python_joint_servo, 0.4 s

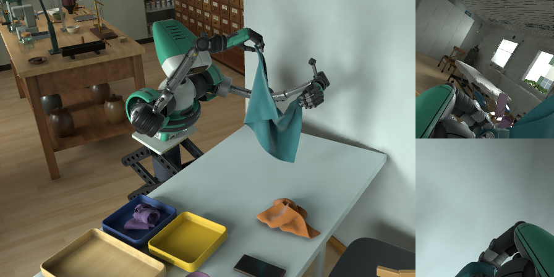R joints 125 43 -54 95 92 -52 18, 537 -38 576, 49 58 -65, 45 47 76, 0, tips 15 42 124, 20 55 125, 5 54 124, -12 50 122, -28 52 109. L joints 78 27 -18 63 115 -78 10, 637 124 336, -39 -89 -24, -85 44 -28, 0, tips 15 -45 122, 20 -57 126, 5 -55 125, -13 -50 122, -28 -52 109. Torso joints 141. Base. Camera 1370 -1425 1075, -55 69 -47, 80 59 -6
right.servo_j([2.177, 0.752, -0.945, 1.651, 1.605, -0.903, 0.312])
right.gripper.move(0.000)
right.move_thumb(0.015, 0.042, 0.124)
right.move_index(0.020, 0.055, 0.125)
right.move_middle(0.005, 0.054, 0.124)
right.move_ring(-0.012, 0.050, 0.122)
right.move_little(-0.028, 0.052, 0.109)
left.servo_j([1.370, 0.470, -0.322, 1.101, 2.008, -1.359, 0.179])
left.gripper.move(0.000)
left.move_thumb(0.015, -0.045, 0.122)
left.move_index(0.020, -0.057, 0.126)
left.move_middle(0.005, -0.055, 0.125)
left.move_ring(-0.013, -0.050, 0.122)
left.move_little(-0.028, -0.052, 0.109)
torso.move(0.141)
base.move(0.000, 0.000, 0.000)

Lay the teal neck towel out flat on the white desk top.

right.servo_j([2.114, 0.859, -0.969, 1.728, 1.604, -0.912, 0.344])
right.move_thumb(0.019, 0.067, 0.111)
right.move_index(0.020, 0.041, 0.119)
right.move_middle(0.005, 0.047, 0.121)
left.servo_j([1.372, 0.578, -0.346, 1.228, 1.925, -1.307, 0.161])
left.move_thumb(0.019, -0.064, 0.112)
left.move_index(0.020, -0.041, 0.120)
left.move_middle(0.005, -0.048, 0.122)
torso.move(0.140)
